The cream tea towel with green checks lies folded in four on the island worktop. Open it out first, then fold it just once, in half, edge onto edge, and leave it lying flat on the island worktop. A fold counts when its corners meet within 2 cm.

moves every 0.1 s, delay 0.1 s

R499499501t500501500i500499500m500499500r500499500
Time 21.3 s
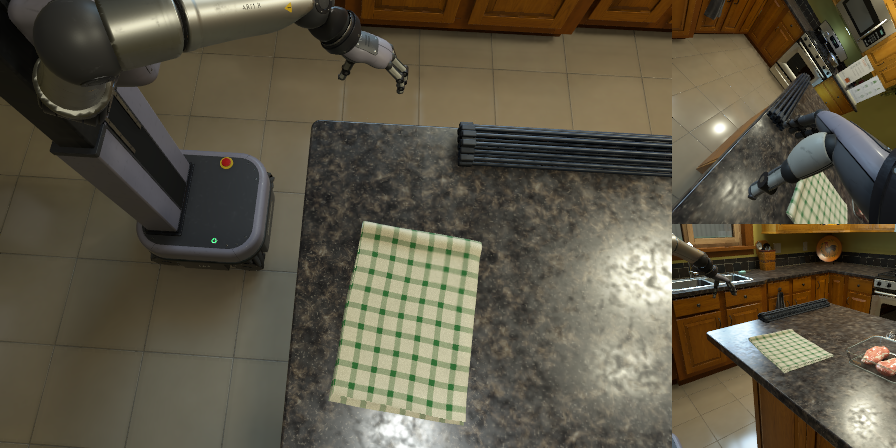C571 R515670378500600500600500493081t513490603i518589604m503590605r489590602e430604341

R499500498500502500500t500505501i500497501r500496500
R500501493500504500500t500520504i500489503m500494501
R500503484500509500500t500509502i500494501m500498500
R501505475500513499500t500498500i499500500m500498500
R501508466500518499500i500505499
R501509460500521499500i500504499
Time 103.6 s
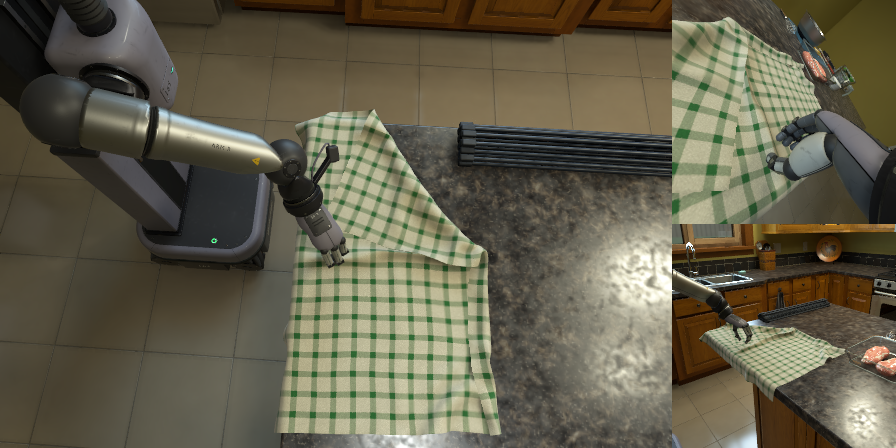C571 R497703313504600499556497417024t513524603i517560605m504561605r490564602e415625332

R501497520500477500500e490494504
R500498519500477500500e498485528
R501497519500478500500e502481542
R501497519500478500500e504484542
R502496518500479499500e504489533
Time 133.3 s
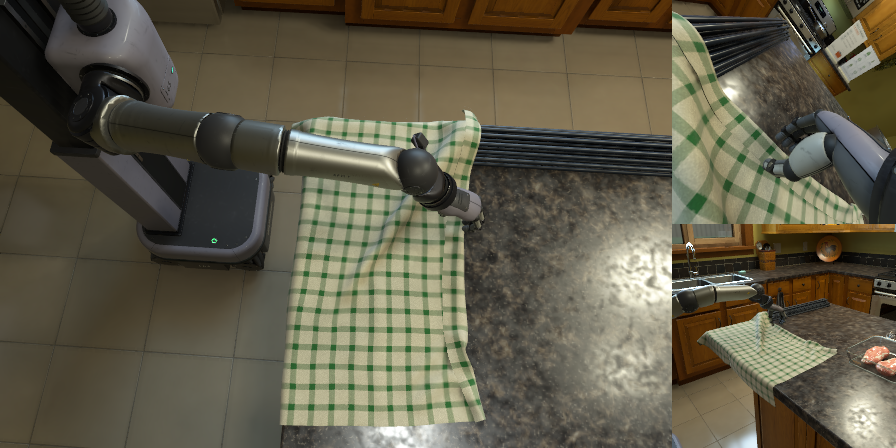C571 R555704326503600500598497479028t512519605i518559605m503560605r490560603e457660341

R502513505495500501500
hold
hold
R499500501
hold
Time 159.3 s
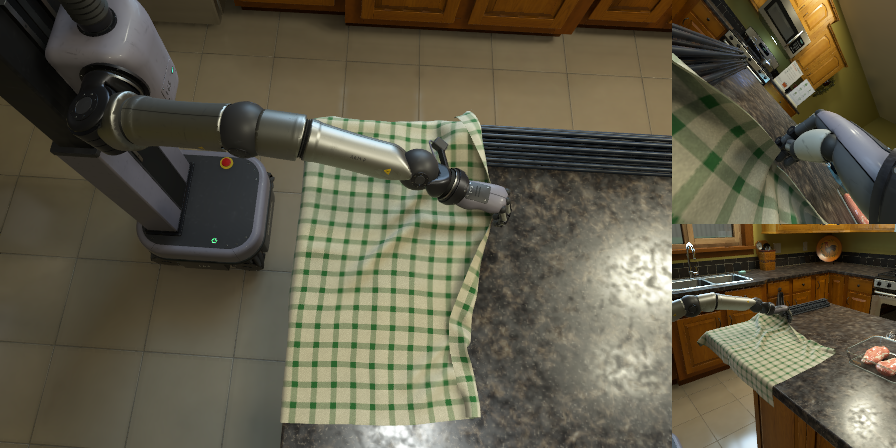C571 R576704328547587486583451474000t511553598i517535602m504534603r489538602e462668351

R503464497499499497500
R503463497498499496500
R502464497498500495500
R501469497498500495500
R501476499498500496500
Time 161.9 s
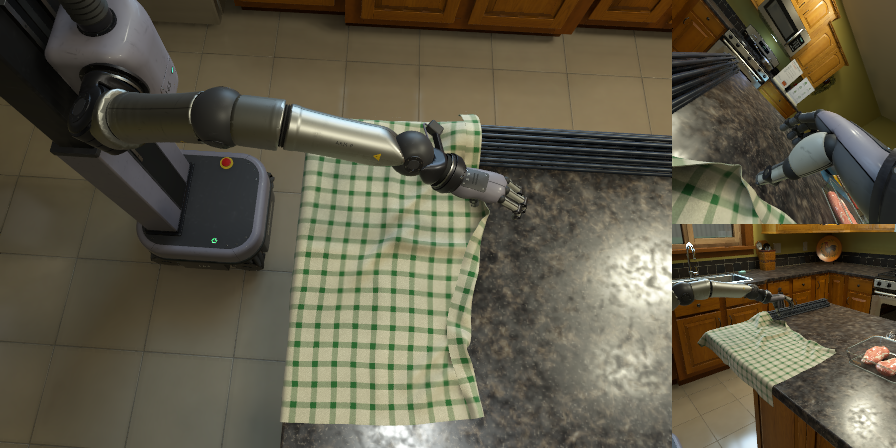C571 R568690327543589487585455473061t511503606i520577604m502577604r490575602e456653348

Ri499499501
R496501502t501500499m501499501
R498499502500500501500t501500499i499499501
hold
hold
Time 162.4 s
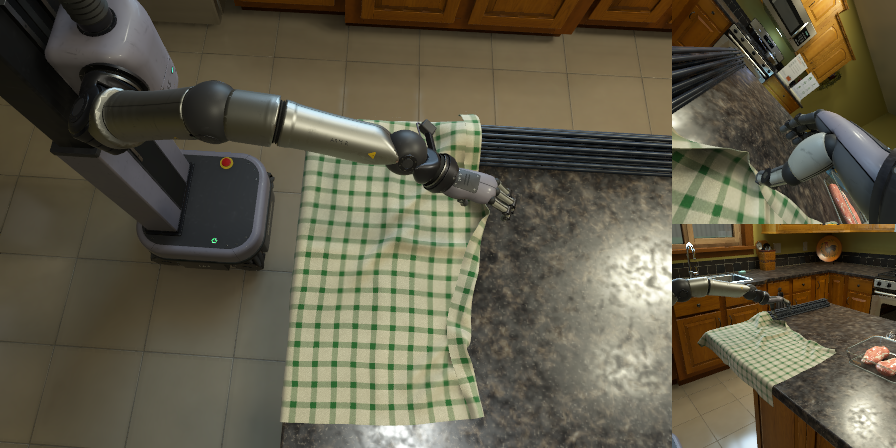C571 R565692327539591487587459472060t512503605i518576605m503576605r490576602e454650348

hold
Rt504502501i500503499m500501500
Rt525515500i501515496m500508500r500503500
Rt544537490i502528490m500527498r499516498
Rt544557474i503535483m500539491r498526494
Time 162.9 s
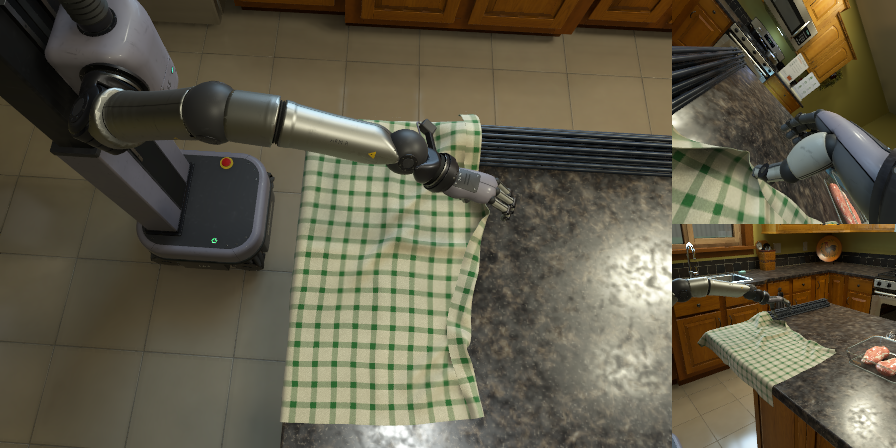C571 R565692327539591487587459472060t525509606i518584604m503580606r490577602e454650347

Rt520566462i503526484m500540484r496539482
Rt494554465i502516488m500529483r497531482
Rt485533477i502508493m500514490
Rt490513491i501503498m500503497
Rt495500503i501495505m500477515r500493506
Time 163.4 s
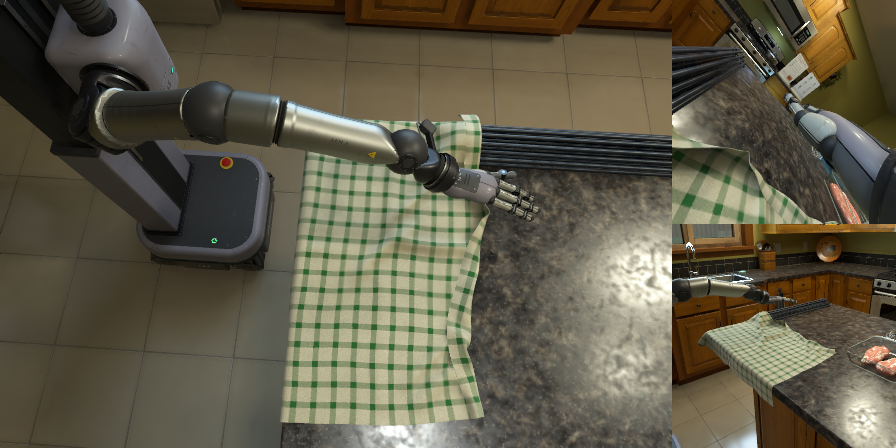C571 R565692327539591487587459472025t552584564i522617585m503627588r486620584e454650347

Rt494491511i502488510m501432513r502458519
Rt486485515i502480514m501411480r505420501
Rt480484512i502483511m501431451r506420462
Rt483488506i501488507r504449451
Rt490494503i500492504r501486464
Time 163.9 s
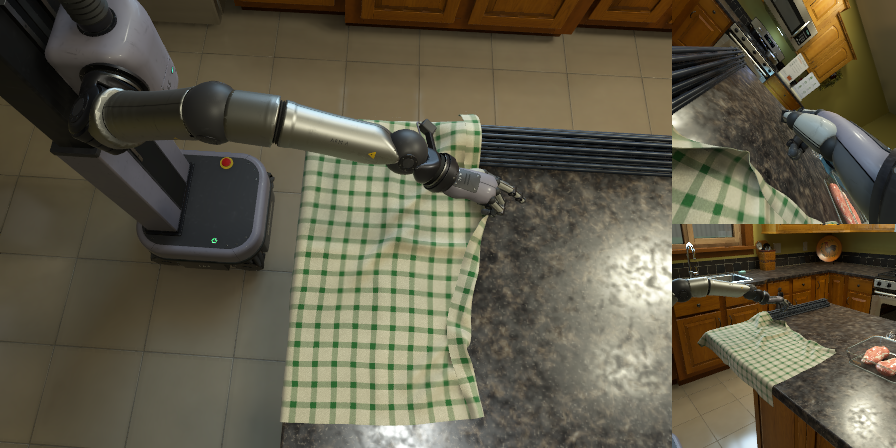C571 R565692327539591487587459472000t534571579i525598599m504534568r491534575e454650347

Rt497498499m500500493
Rt500498500r500500495
Rm500500499r500501496
hold
Rt499499500
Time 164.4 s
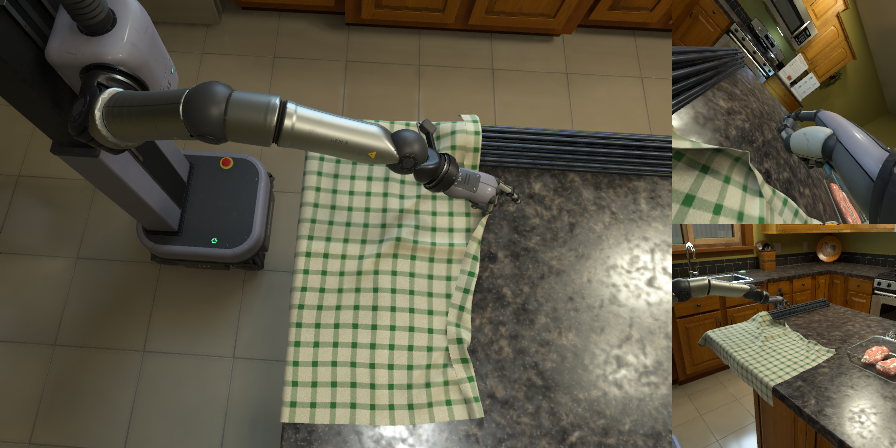C571 R565692327539591487587459472000t528566579i524592602m504533554r492531550e454650347

Rt499500500
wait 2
R495504501501500501500
R489511501501499503500
R480521501502497506500
R473530501503495509500
R472535500503495509500
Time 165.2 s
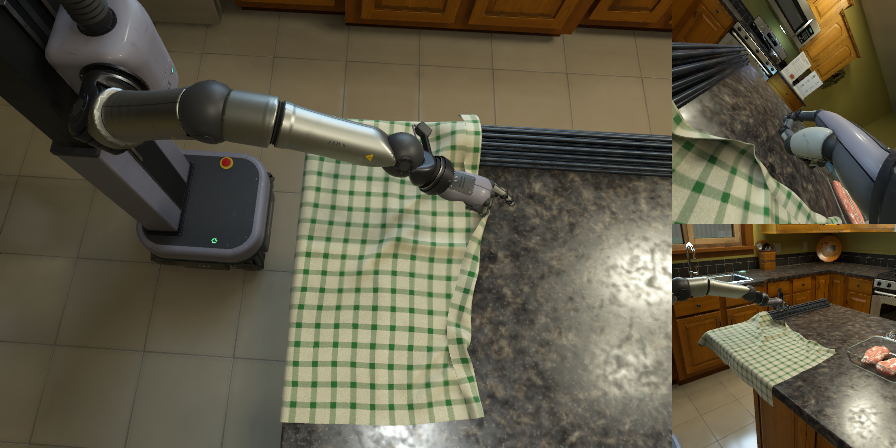C571 R562696327536593489588462472000t527566579i524592602m504533554r492531550e453649347

R476537500502496508500
R485532499
R494528498
R502520495
R509513492
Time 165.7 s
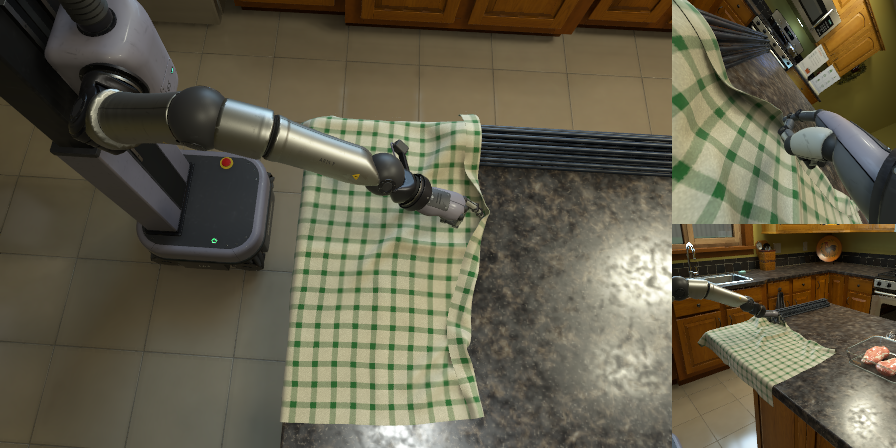C571 R554710327528596493593472476000t527566579i524592602m504533554r492531550e451648343

R512507488500501500500
R513503486500502500500
R510501483
R507501481500502499500
R504500479500503498500
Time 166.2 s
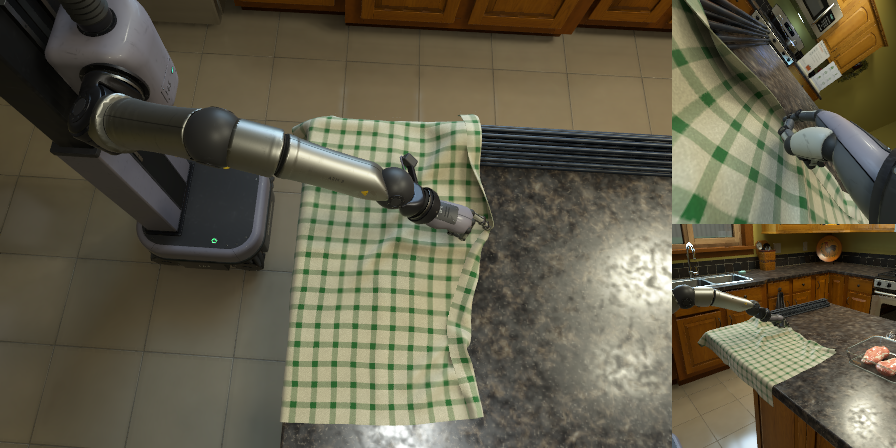C571 R559714322527596493593472475000t527566579i524592602m504533554r492531550e454656339

R502500479499503498500
R500500478499503498500
R499499478499503498500
R499499478499503498500
R498499478499503498500
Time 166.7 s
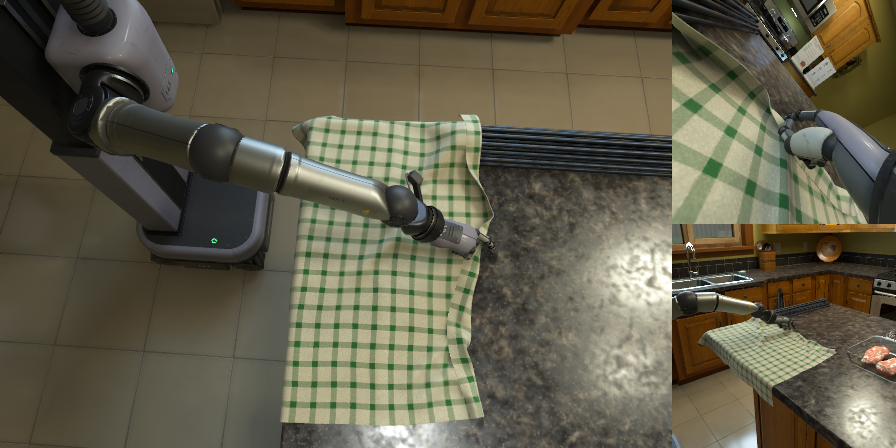C571 R560714312529595491591470471000t527566579i524592602m504533554r492531550e455661336

R498499478499503498500
R497500478499503498500
R497500478500503498500
R497499478500503498500
R497499479500503499500
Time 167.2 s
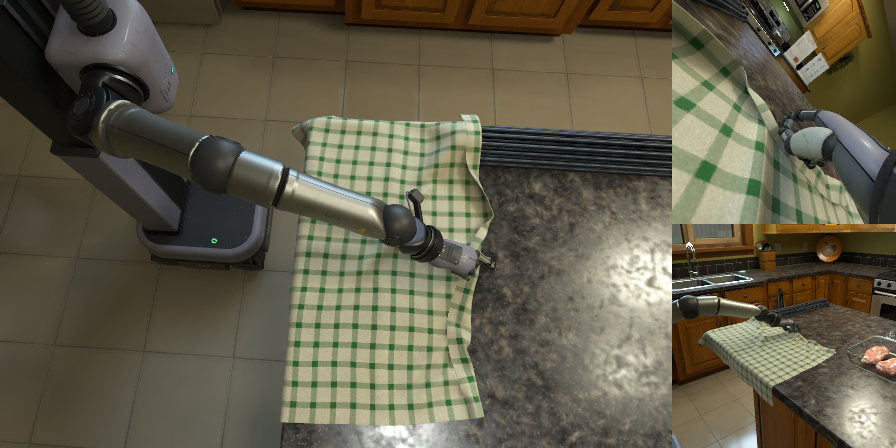C571 R559715303531595489589467468000t527566579i524592602m504533554r492531550e454665332

R497500480499503499500
R498499485
R498499489499502499500
hold
hold
